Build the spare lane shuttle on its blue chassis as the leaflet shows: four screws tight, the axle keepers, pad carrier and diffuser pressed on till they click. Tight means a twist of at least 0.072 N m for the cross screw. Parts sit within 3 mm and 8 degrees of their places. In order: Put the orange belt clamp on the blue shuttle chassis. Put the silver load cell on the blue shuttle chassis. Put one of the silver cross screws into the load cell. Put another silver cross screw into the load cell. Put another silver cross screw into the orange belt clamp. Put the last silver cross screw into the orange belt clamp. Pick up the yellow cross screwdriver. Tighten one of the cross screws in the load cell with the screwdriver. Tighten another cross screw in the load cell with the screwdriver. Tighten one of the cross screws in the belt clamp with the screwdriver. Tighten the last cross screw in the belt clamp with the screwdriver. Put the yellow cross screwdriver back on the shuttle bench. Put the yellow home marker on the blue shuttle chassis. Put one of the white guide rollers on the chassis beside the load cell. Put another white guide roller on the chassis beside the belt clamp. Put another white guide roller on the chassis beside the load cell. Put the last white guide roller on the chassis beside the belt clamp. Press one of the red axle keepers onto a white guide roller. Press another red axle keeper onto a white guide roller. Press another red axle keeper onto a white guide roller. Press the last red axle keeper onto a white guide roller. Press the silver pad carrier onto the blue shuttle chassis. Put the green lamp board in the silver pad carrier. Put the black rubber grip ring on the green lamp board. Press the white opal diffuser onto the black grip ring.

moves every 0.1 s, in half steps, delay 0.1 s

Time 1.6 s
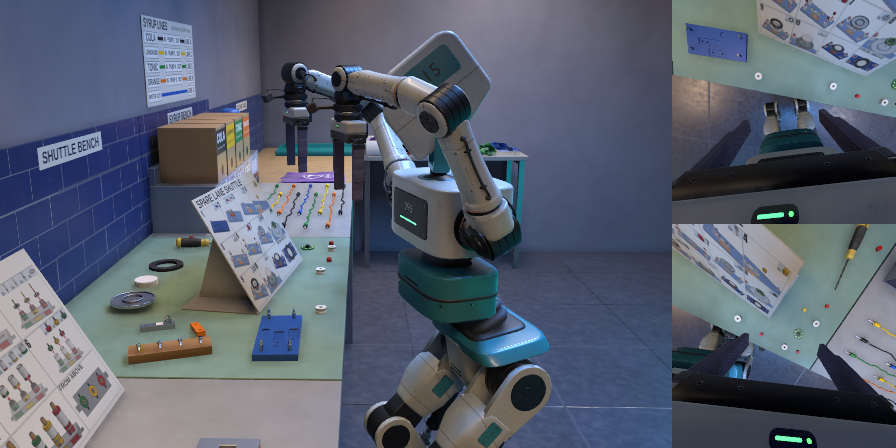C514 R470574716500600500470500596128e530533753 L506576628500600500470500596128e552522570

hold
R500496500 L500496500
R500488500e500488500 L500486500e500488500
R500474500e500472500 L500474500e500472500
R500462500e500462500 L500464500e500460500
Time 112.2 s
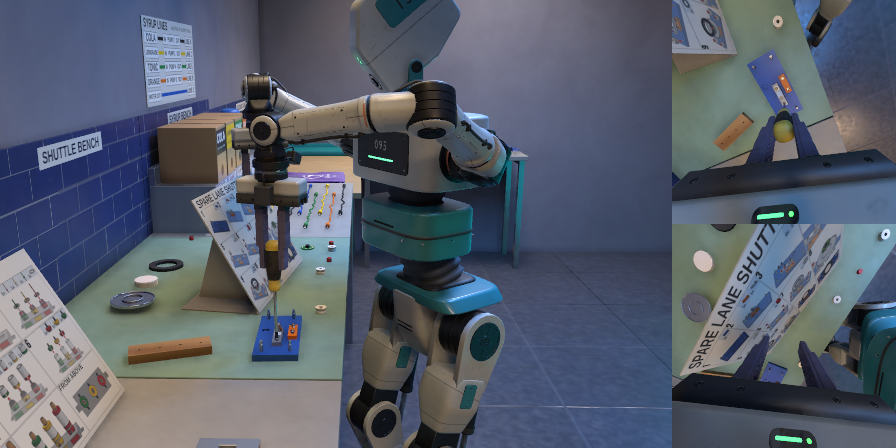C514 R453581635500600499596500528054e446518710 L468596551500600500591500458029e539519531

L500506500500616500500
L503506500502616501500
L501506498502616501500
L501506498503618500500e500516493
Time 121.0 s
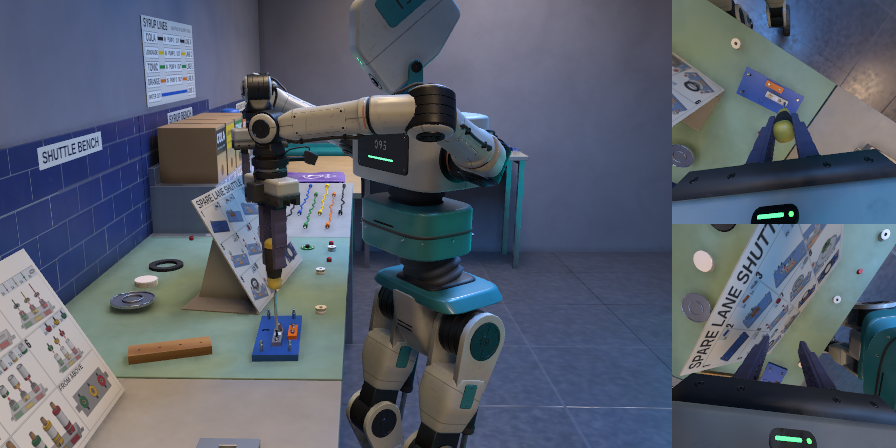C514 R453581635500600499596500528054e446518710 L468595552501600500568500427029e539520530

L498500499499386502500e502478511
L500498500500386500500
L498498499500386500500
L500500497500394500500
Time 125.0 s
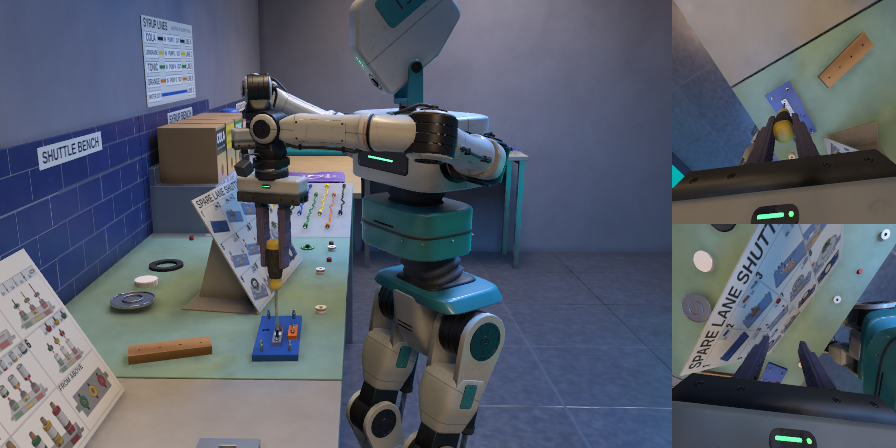C514 R453581635500600499596500528054e446518710 L468595551500600500404500527029e539530526

L500500503500386500500e502484504
L502500501500386500500
L499498502500386500500
L499500502500386500500
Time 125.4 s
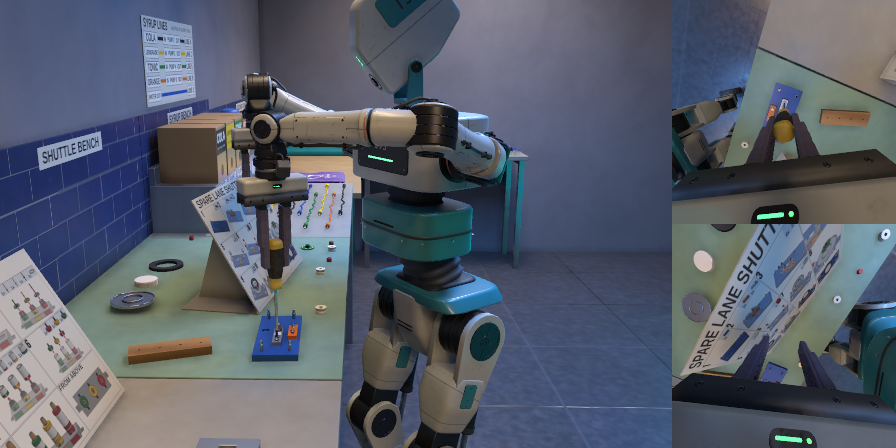C514 R453581635500600499596500528054e446518710 L469596551500600500417500444029e539527527

L499500502498386499500e501480508
L499498502498386499500
L499498502500386500500
L498500499499388502500
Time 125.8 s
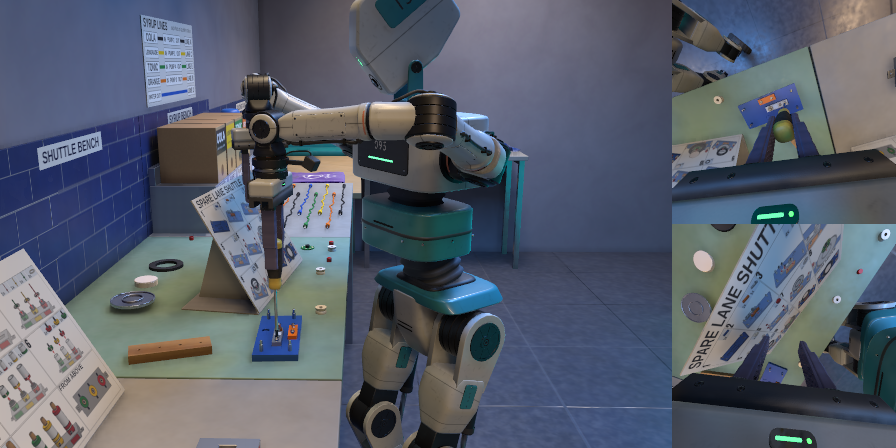C514 R453581635500600499596500528054e446518710 L468595552501600500489500401029e539524529

L498500499500388500500e501480508
L499498502500386500500
L497498500500386500500
L498500499498386499500
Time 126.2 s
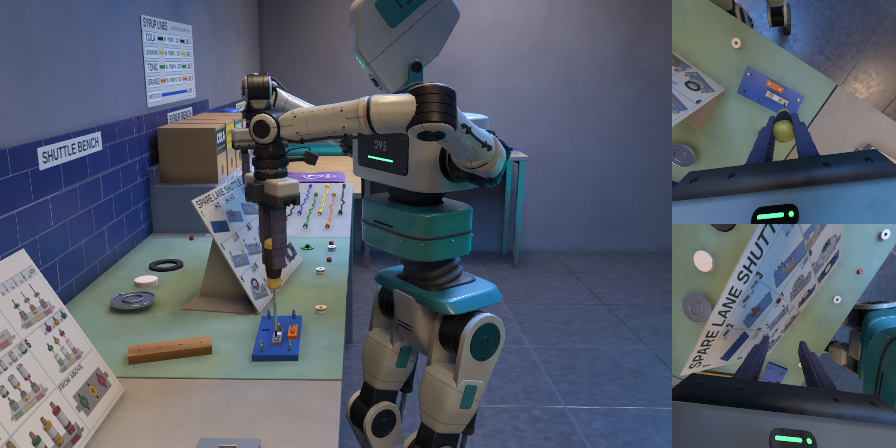C514 R453581635500600499596500528054e446518710 L468595552500600500568500426029e539520530

L498500499498386499500
L500500500498386499500e500476513
L501500498500386500500
L500500497500394500500
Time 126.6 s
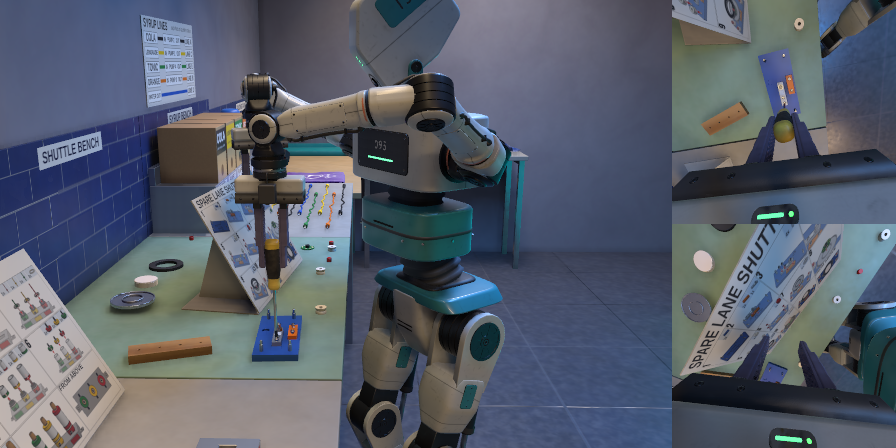C514 R453581635500600499596500528054e446518710 L468596551500600500600500504029e539516533

L498508499500434500500
L500512500
L502510501500496500500
L500506500
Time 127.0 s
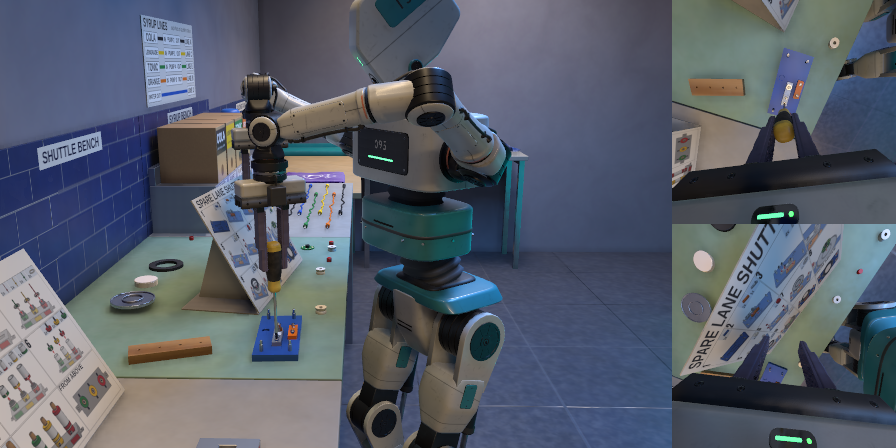C514 R453581635500600499596500528054e446518710 L468597551500600500590500543029e539514534

hold
hold
L500506500500550500500
L500506503500598500500
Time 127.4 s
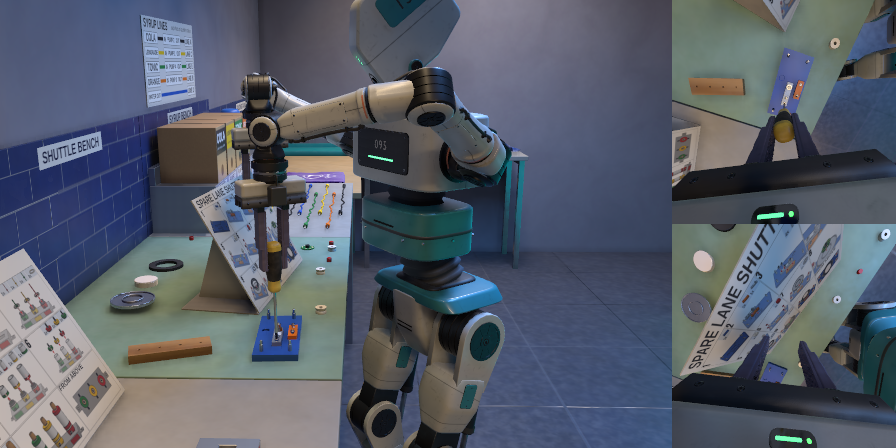C514 R453581635500600499596500528054e446518710 L468597551500600500592500539029e539514534

L502506501502614501500e501520488
L500506500502616501500
L500506500502616501500
L500506500502616501500
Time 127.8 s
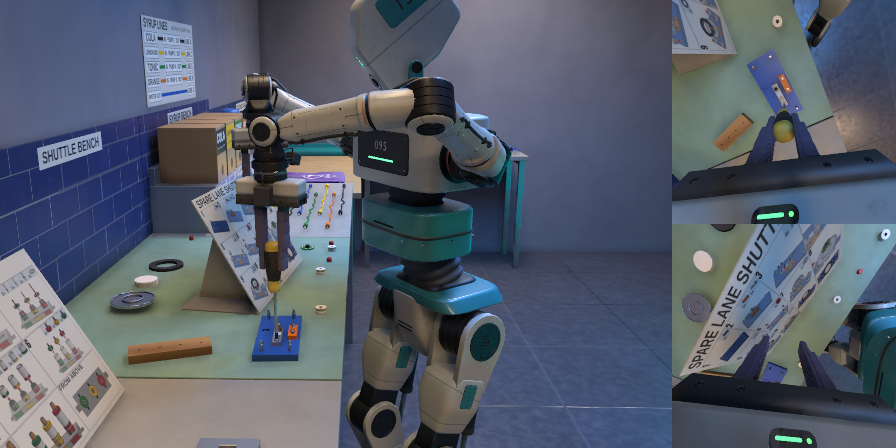C514 R453581635500600499596500528054e446518710 L468597552501600499590499457029e539518532

L500506500502616501500
L502506501502616501500e503516490
L500506500502616501500
L500506500503616500500
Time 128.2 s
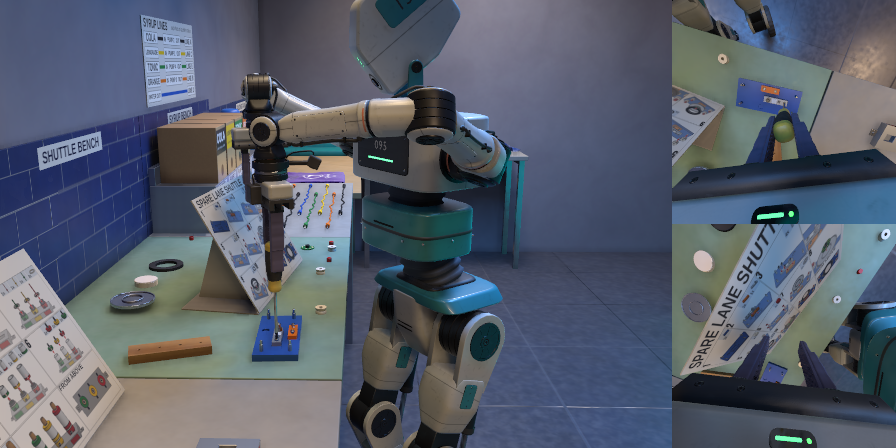C514 R453581635500600499596500528054e446518710 L468597552501600499527499404029e539522530

L501506498503616500500
L501506498504616501500
L501506498503616500500e504516491
L500506500502616501500
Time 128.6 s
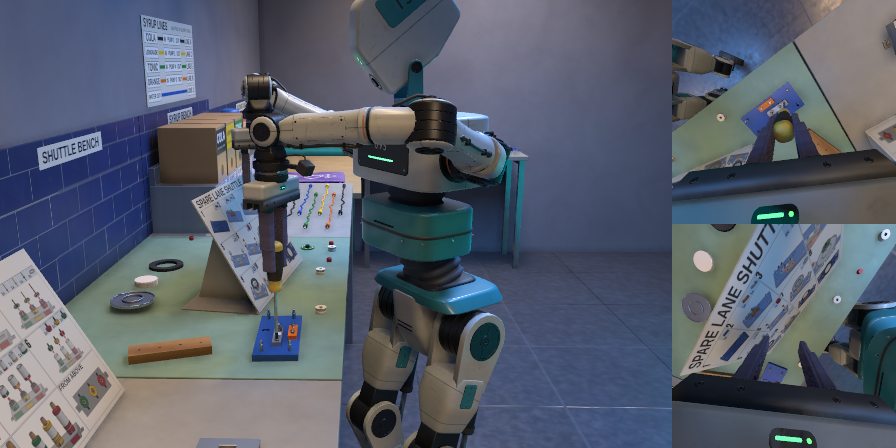C514 R453581635500600499596500528054e446518710 L468597551501600499444500417029e539526528

L500504500503616500500
L500504500503618500500
L500504500503618500500e501514496
L500504500503616500500
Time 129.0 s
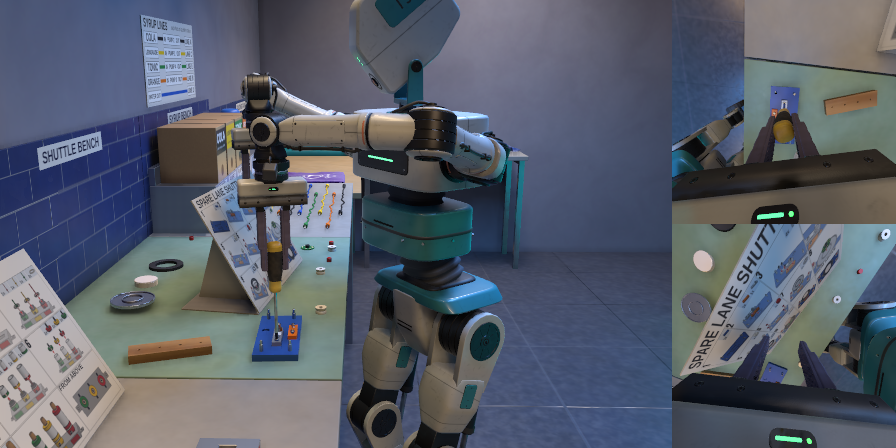C514 R453581635500600499596500528054e446518710 L468597551500600499401500489029e539529527

L500504500503616500500
L500504500503616500500
L500504500503616500500e500510497
L500504500501608498500
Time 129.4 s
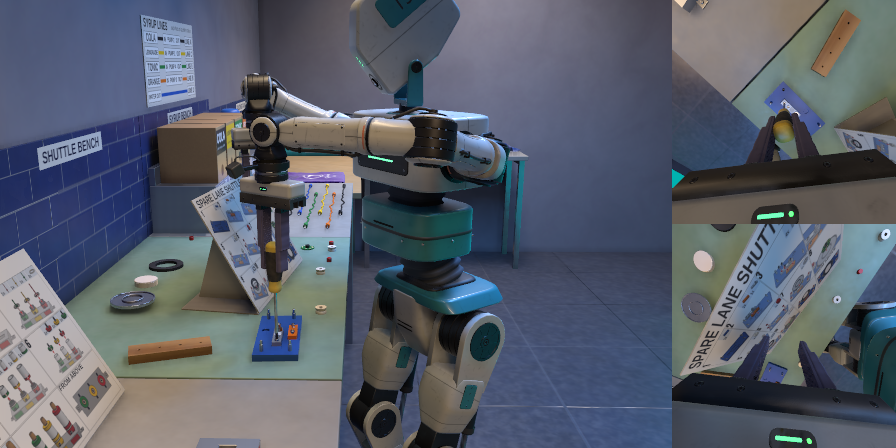C514 R453581635500600499596500528054e446518710 L468597551500600500427500568029e539532526

L500498500501568498500
L500492500501518498500
L502490501500458500500
L502494501500410500500
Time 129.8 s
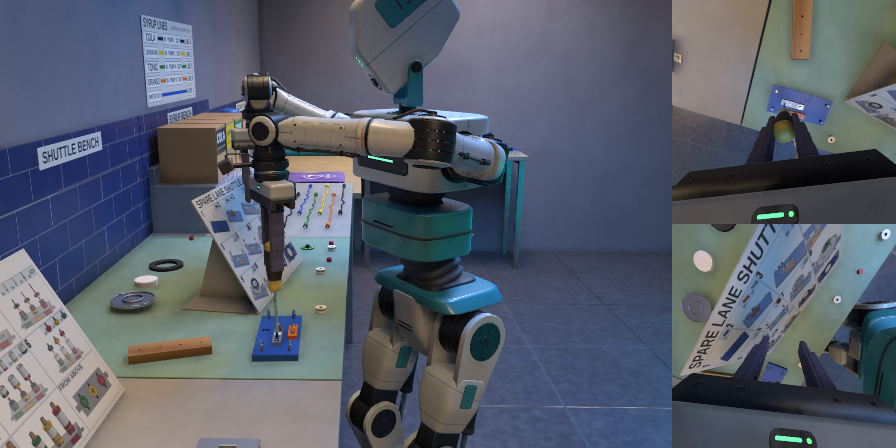C514 R453581635500600499596500528054e446518710 L468596551501600500454500589029e539532526

L502498501500390500500
L502500501500386500500e503484502
L502500501500386500500
L500498500500386500500
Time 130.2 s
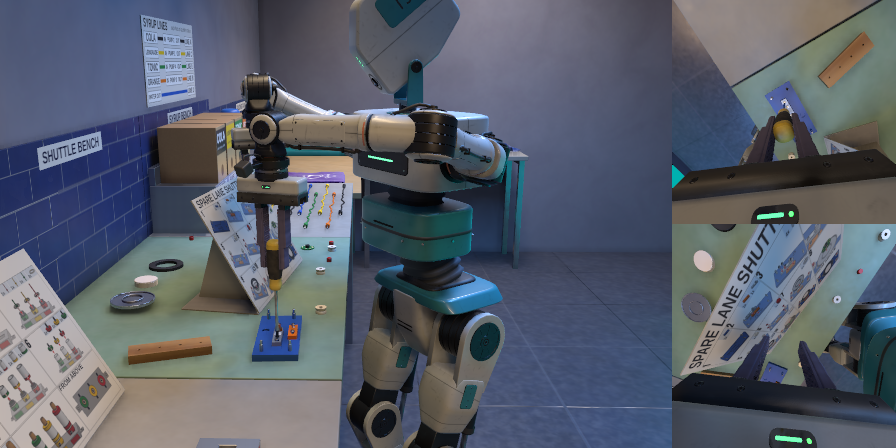C514 R453581635500600499596500528054e446518710 L468596551501600500404501527029e539530526

L502500501500386500500
L500500503500386500500e504482505
L499498502500386500500
L499498502500386500500
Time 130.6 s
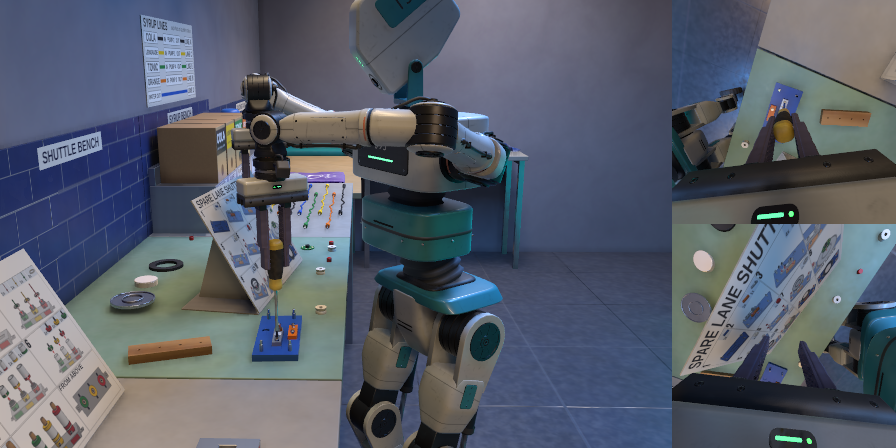C514 R453581635500600499596500528054e446518710 L468596551501600500417501444029e539527527

L499500502499386502500
L499500502498388499500
L499498502500388500500e498480509
L497500500500386500500
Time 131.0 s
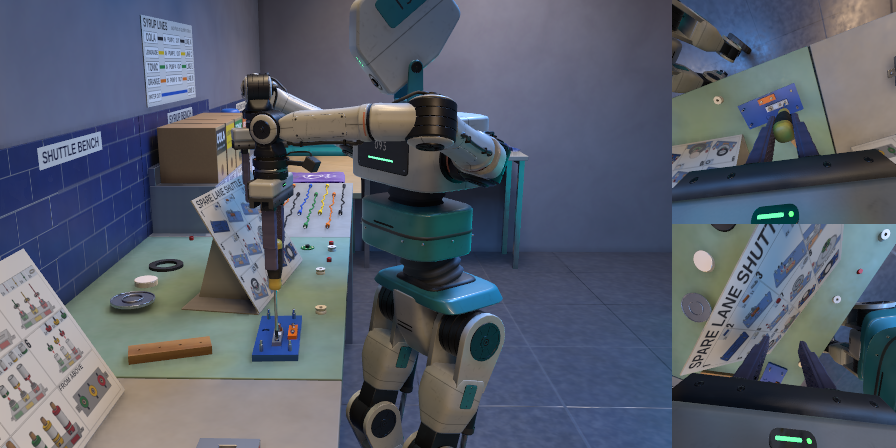C514 R453581635500600499596500528054e446518710 L468596552501600500488500401029e539524528

L499500502500386500500
L498500499500386500500
L498500499498386499500e499478512
L498498499498386499500
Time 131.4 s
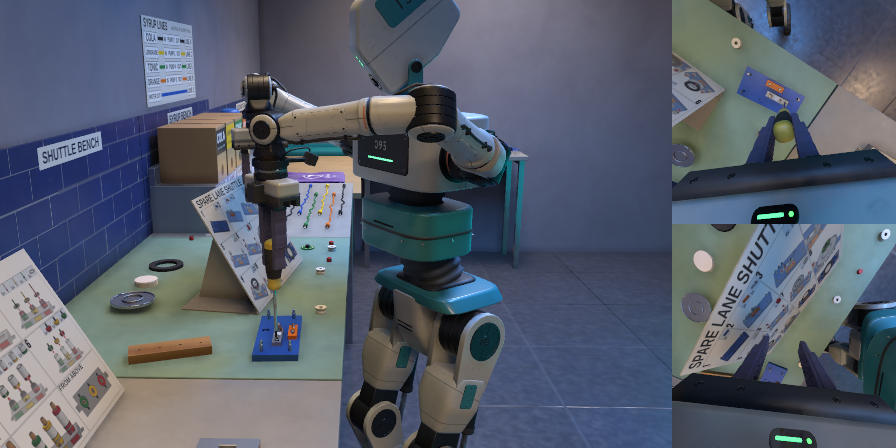C514 R453581635500600499596500528054e446518710 L468596552500600501568500426029e539521530

L497498500500386500500
L498500499500386500500
L500500497498386499500e501476516
L501500498498394499500
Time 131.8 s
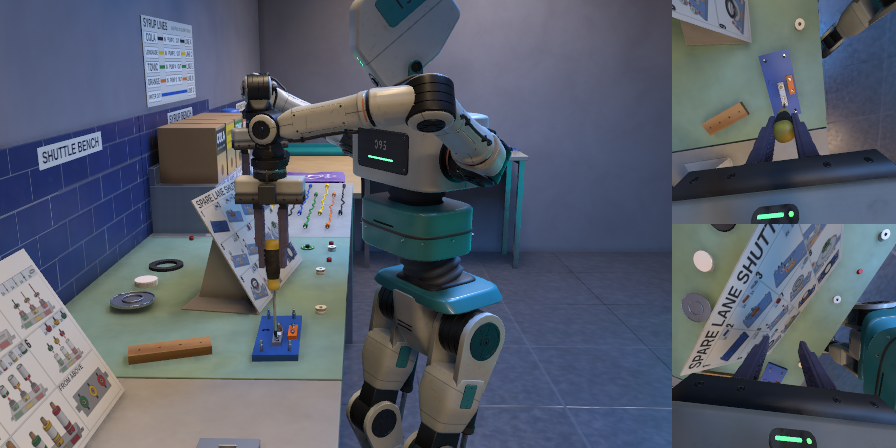C514 R453581635500600499596500528054e446518710 L467596551500600500600500504029e539516532

L500506500500434500500
L500514500
hold
L500506500500500500500
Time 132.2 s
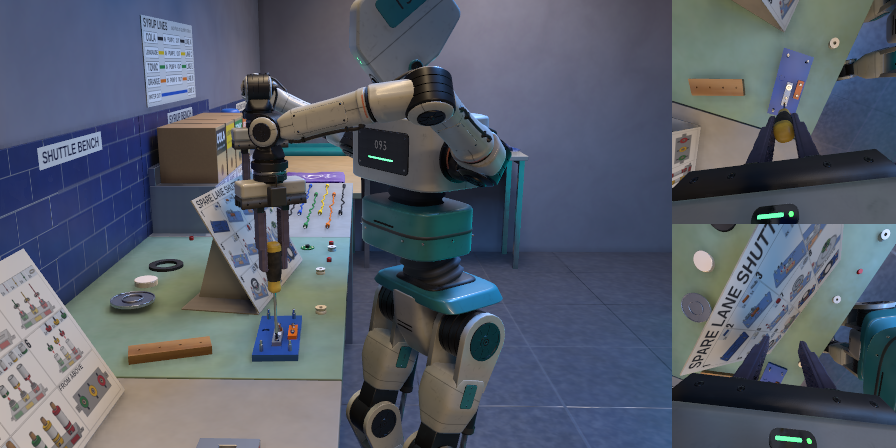C514 R453581635500600499596500528054e446518710 L468597551501600500590499543029e539514534

hold
hold
L500506500500546500500
L499506502500590500500
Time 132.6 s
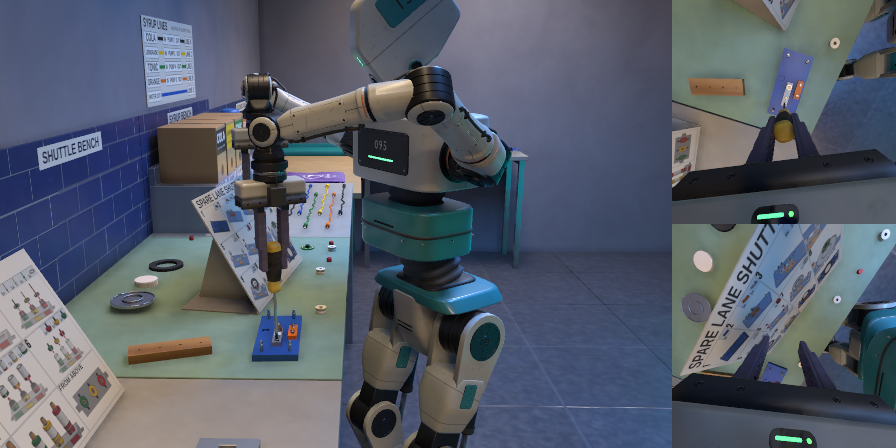C514 R453581635500600499596500528054e446518710 L468597551501600500592499539029e539514534

L502506501502606501500
L502506501502608501500
L502506501502608501500e503516490
L500506500502608501500
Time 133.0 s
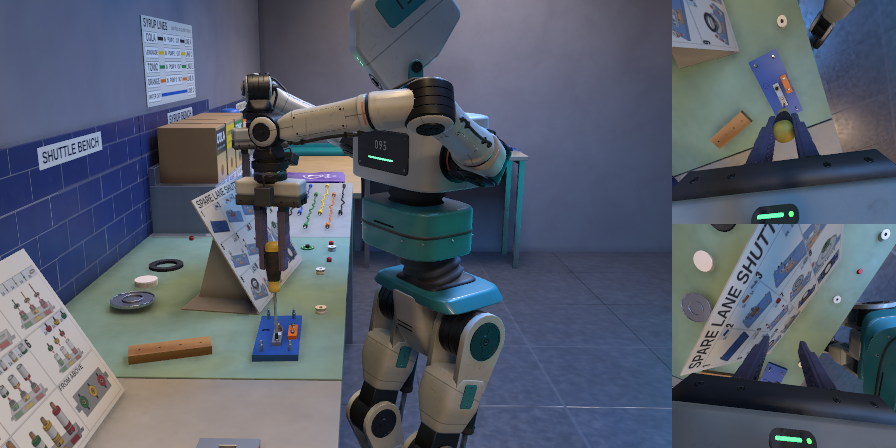C514 R453581635500600499596500528054e446518710 L468597552501600499593499463029e539518532

L500506500502608501500
L500508500502608501500
L500508500502608501500
L500508500503608500500
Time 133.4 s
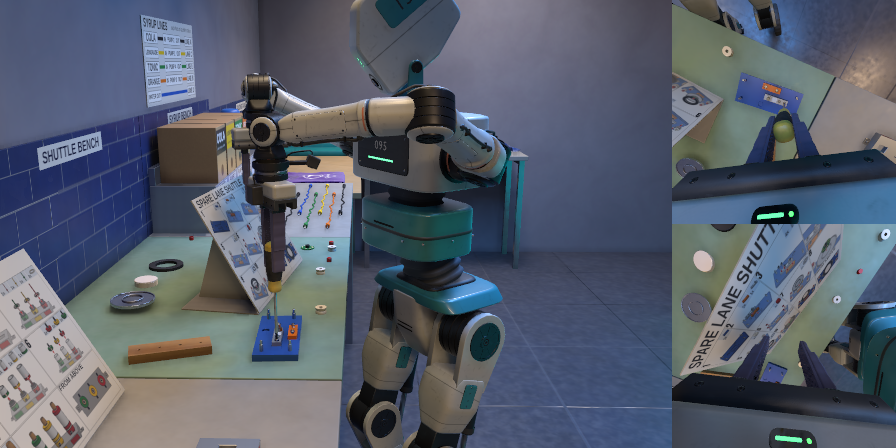C514 R453581635500600499596500528054e446518710 L468597552501600499538499408029e539521530

L500508500503608500500e502516491
L500508500504608501500e504514491
L501508498504608501500
L500508500503604500500
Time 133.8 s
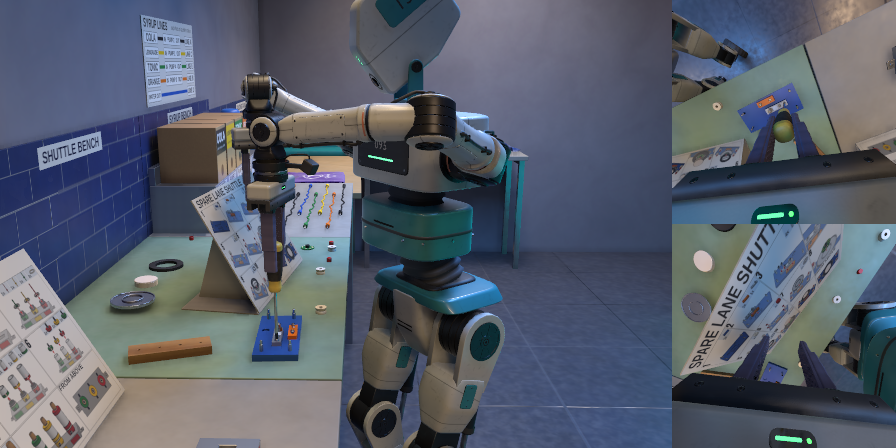C514 R453581635500600499596500528054e446518710 L468597551501600499461499408029e539524529

L500508500502580501500
L502508501502552501500
L500508500503528500500
L499508502503514500500
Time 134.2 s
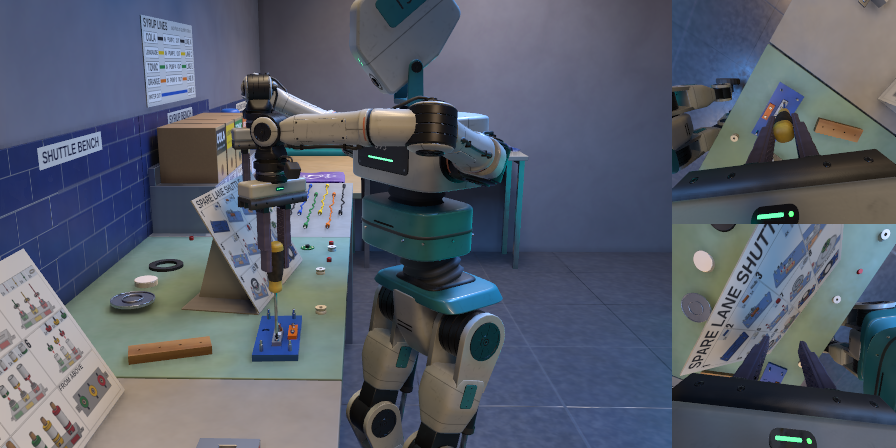C514 R453581635500600499596500528054e446518710 L468597551500600499422500438029e539527527

hold
hold
L500504503502492501500
L500498503502482501500
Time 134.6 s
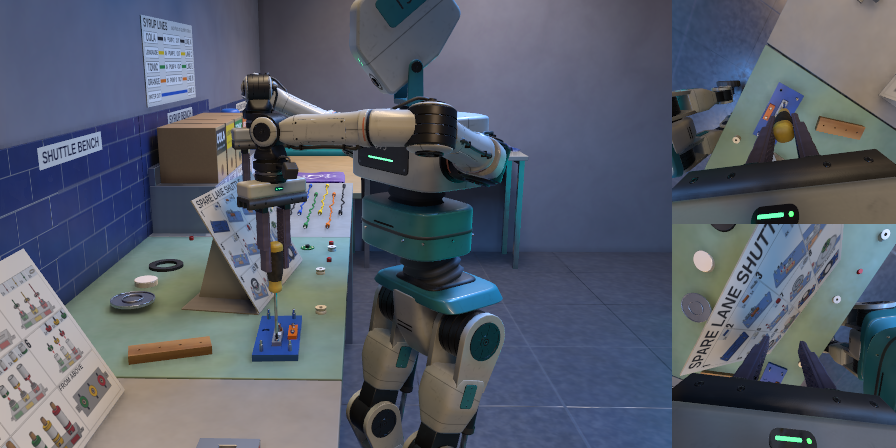C514 R453581635500600499596500528054e446518710 L468597551500600499421500439029e539527527

L499482502503484500500
L500466503503486500500
L507472510500460500500e508476506
L515488517500428500500
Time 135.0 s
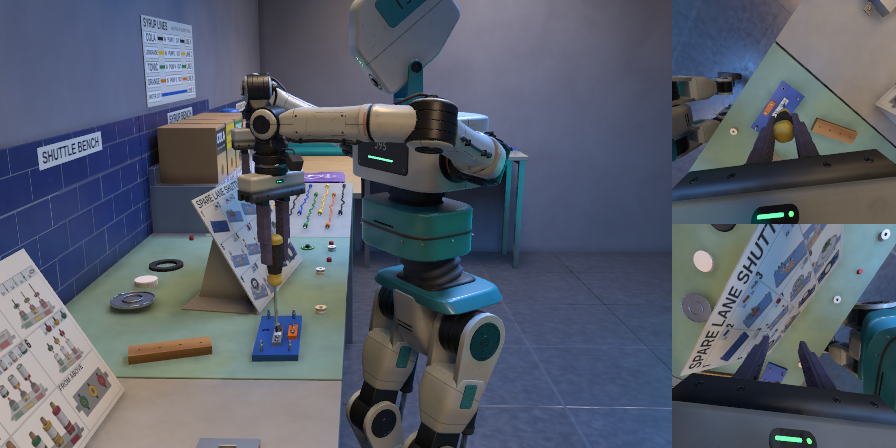C514 R453581635500600499596500528054e446518710 L469593552500600500431500427029e539525528

L517496521500414500500
L517496521500412500500
L517496521500412500500
L517496521500412500500e508476506
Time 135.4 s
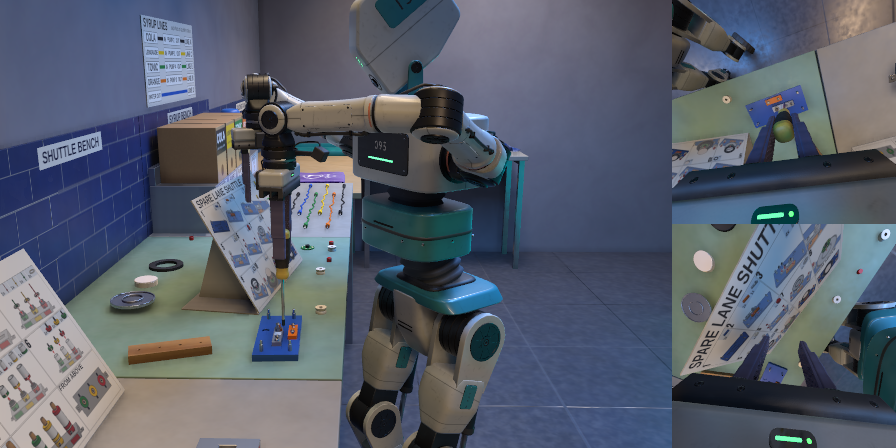C514 R453581635500600499596500528054e446518710 L472592556500600500488500401029e542521528

L517496521500412500500e508472509
L515496519498418499500
L510498513501448498500
hold
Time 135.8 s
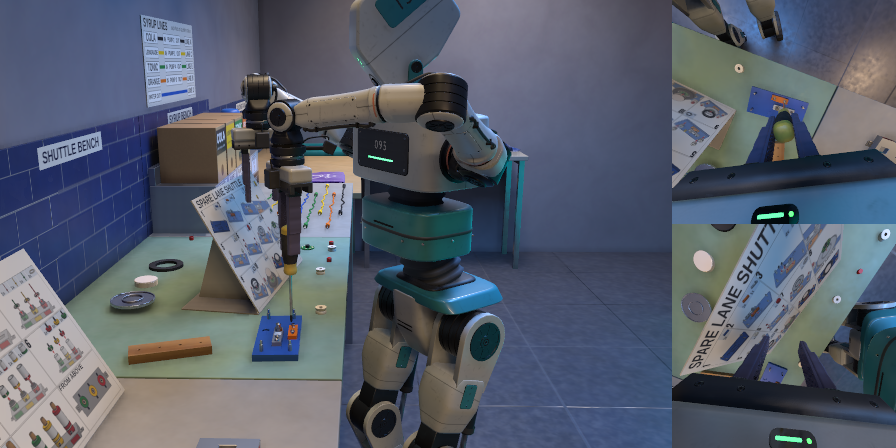C514 R453581635500600499596500528054e446518710 L476591561500600500548500412029e544516530

L500500500500498500500
hold
L500500500
L500502500
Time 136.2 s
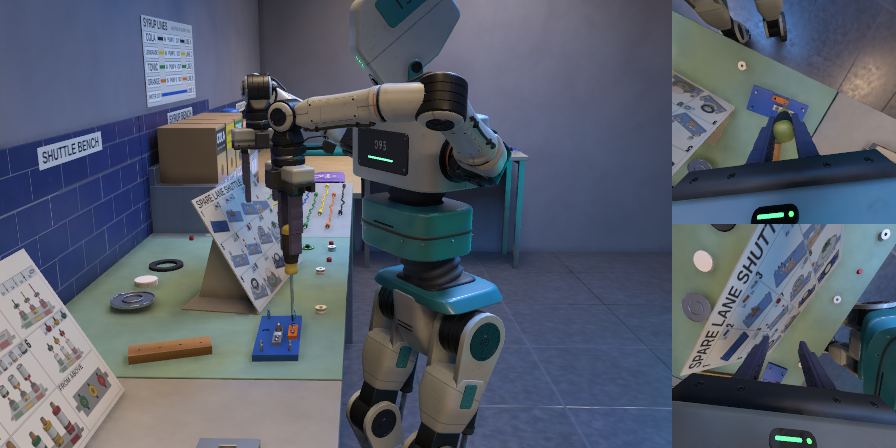C514 R453581635500600499596500528054e446518710 L476591561500600500551500414029e544516530

L498514496
L498526493
L496528495
L498522499
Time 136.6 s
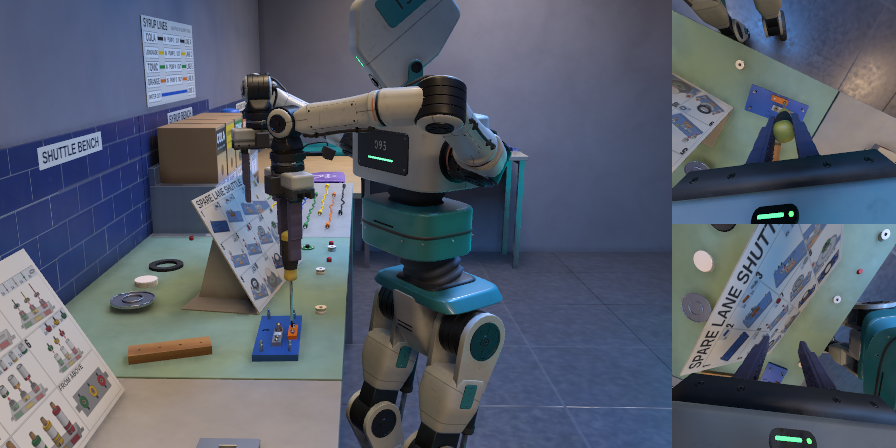C514 R453581635500600499596500528054e446518710 L475595560500600500551500414029e543517529

L500512500
hold
hold
L501508498500546500500
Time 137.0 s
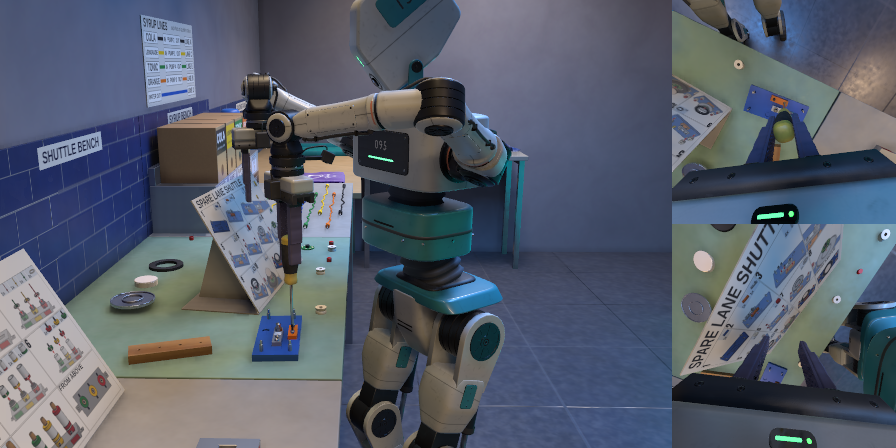C514 R453581635500600499596500528054e446518710 L475596560501600500551500414029e543518529

L501508498502594501500
L501508498502612501500e503518490
L501506498502614501500
L501506498500614500500
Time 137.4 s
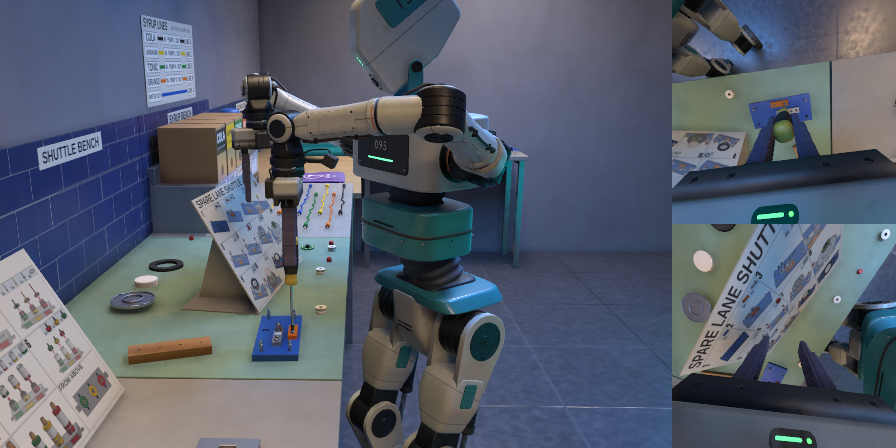C514 R453581635500600499596500528054e446518710 L476596560501600500487500401029e543521528

L501506498500614500500
L500506497502614501500
L500506497502612501500e500516493
L498506499500612500500
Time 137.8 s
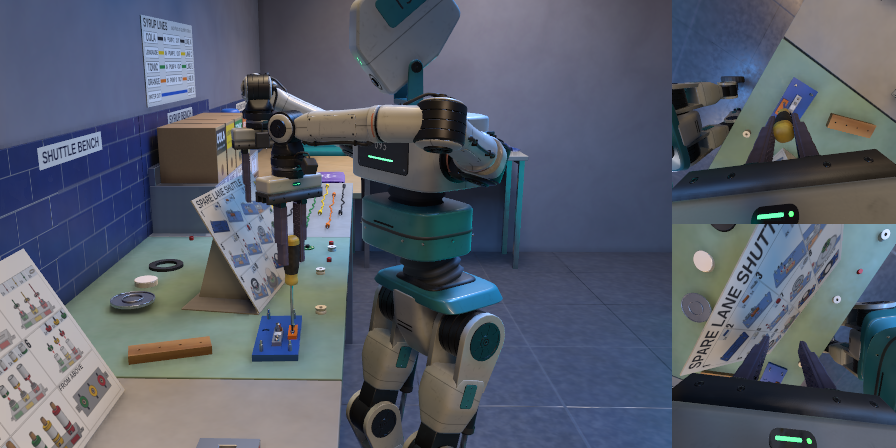C514 R453581635500600499596500528054e446518710 L476596559500600500417500445029e543525526

L498506499500614500500
L498506499500614500500
L498506499501614498500e501514496
L498506499501614498500
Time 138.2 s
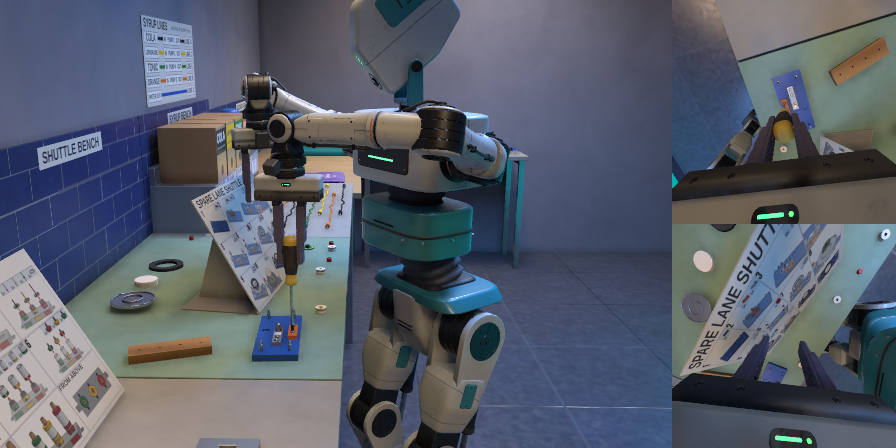C514 R453581635500600499596500528054e446518710 L476596559500600500403500526029e542528525

L500506500500614500500
L500506500500614500500
L498504499500606500500e500510497
L498498499501566498500
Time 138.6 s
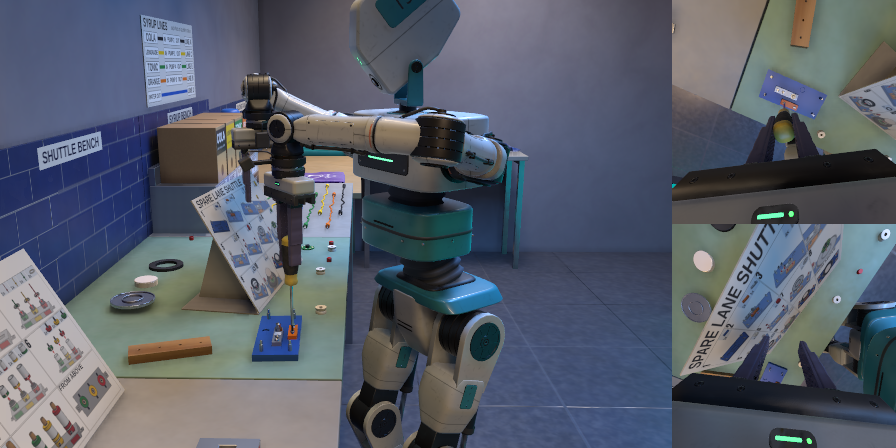C514 R453581635500600499596500528054e446518710 L475596559500600500456500590029e542531524

L500492500500516500500
L502490501500456500500
L503494500500410500500
L501498498500390500500e502484504
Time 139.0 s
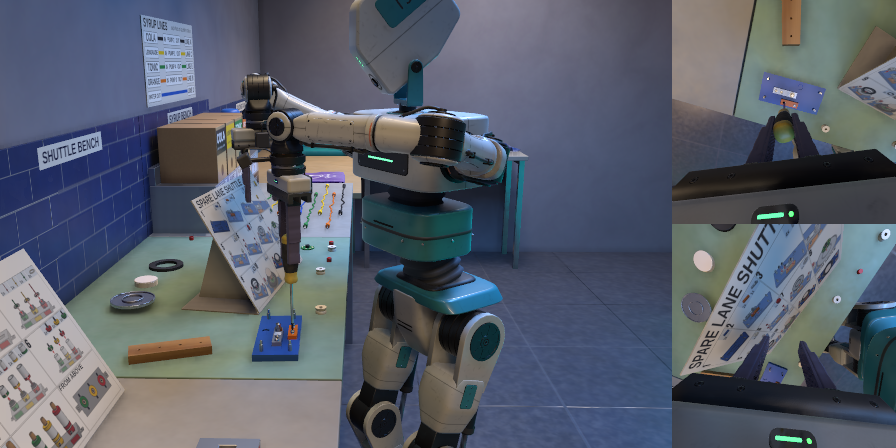C514 R453581635500600499596500528054e446518710 L475595559500600500451500587029e542531524

L500500500500386500500
L502500501500386500500
L502500501500386500500e502484504
L502498501500386500500
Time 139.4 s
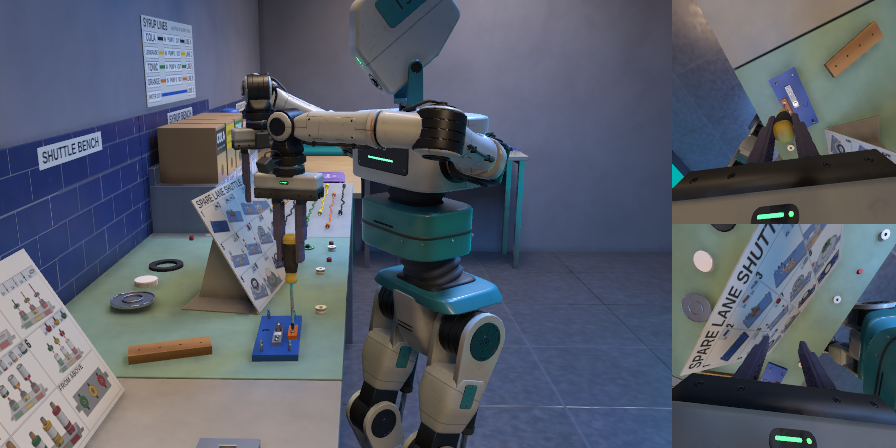C514 R453581635500600499596500528054e446518710 L476595559500600500402500520029e542528525

L500498503500386500500
L500500503500388500500e502480507
L499500502500388500500
L500498500500386500500
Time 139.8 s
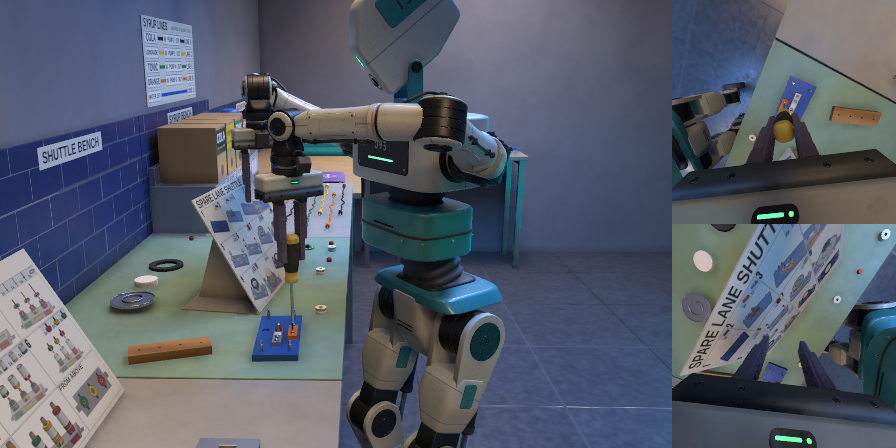C514 R453581635500600499596500528054e446518710 L476595560500600500421500439029e543524526

L500500500500386500500
L499500502498386499500e500478510
L499498502498386499500
L499498502499386502500
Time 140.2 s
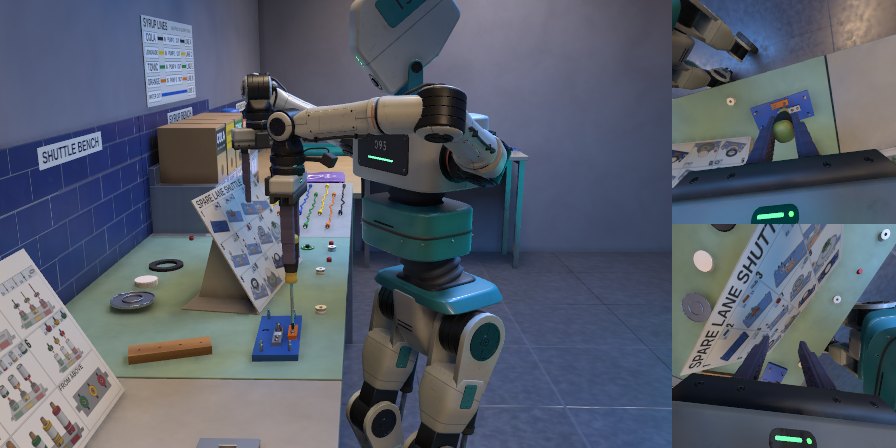C514 R453581635500600499596500528054e446518710 L476595560501600500495500400029e543521528

L499500502500386500500
L498500499500386500500e500476513
L498500499500386500500
L499498502500386500500
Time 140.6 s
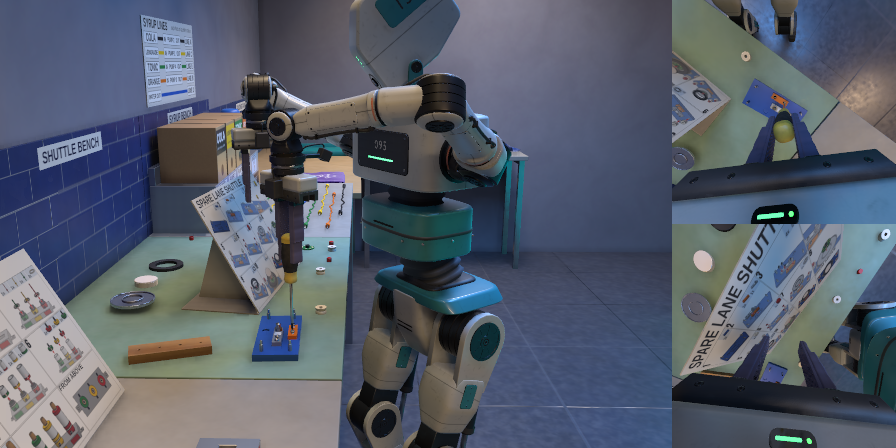C514 R453581635500600499596500528054e446518710 L475595560500600500573500432029e543516530

L499498502498386499500
L498500499498386499500e497472520
L498500499500394500500
L501506498500434500500
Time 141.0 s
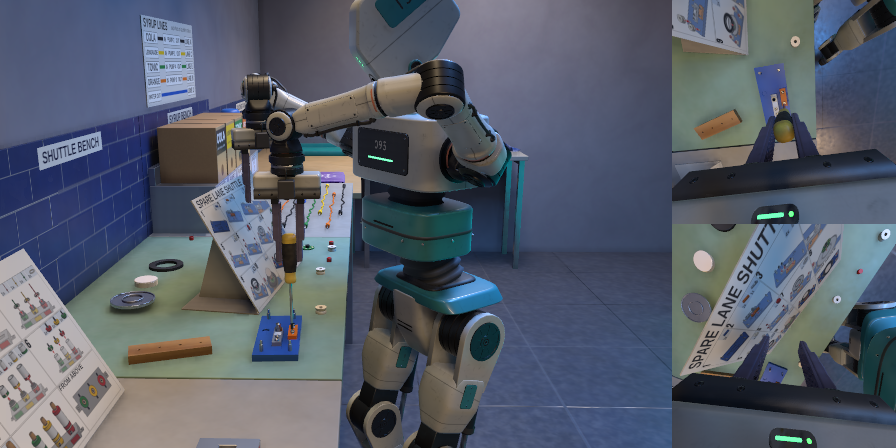C514 R453581635500600499596500528054e446518710 L475595560500600500599500510029e543511533

L501512498
hold
L500504500
hold
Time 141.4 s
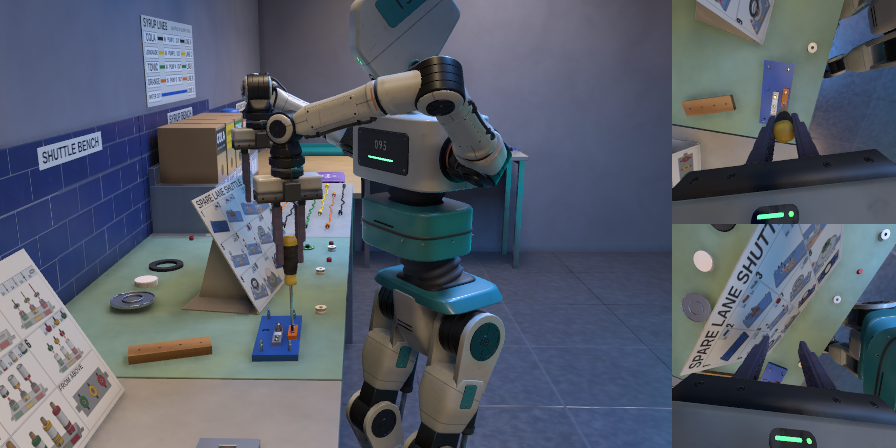C514 R453581635500600499596500528054e446518710 L475596560500600500596499529029e543509534

hold
L500504500500548500500
L502504501500596500500
L502504501500614500500
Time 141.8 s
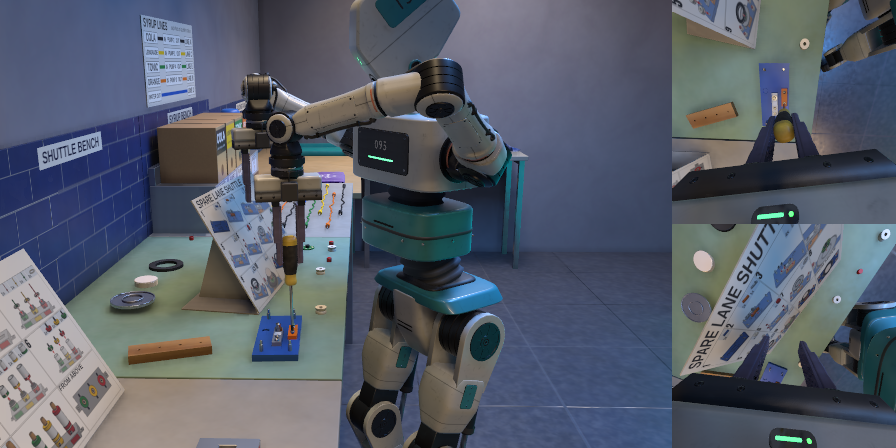C514 R453581635500600499596500528054e446518710 L475596560501600500600499506029e543510534

L503504500502616501500e501522486
L501504498502616501500
L501504498500616500500
L501504498500616500500
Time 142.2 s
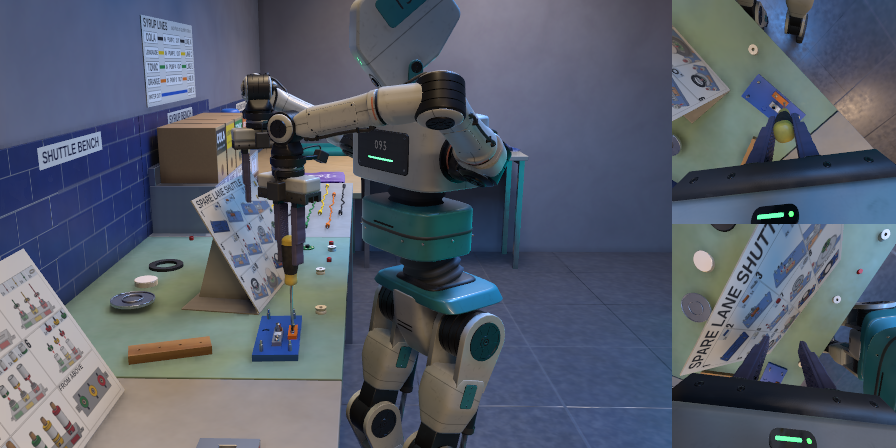C514 R453581635500600499596500528054e446518710 L476596560500600500569500428029e543515531

L501504498500616500500
L501504498502616501500e500520490
L501504498502616501500
L501504498500616500500
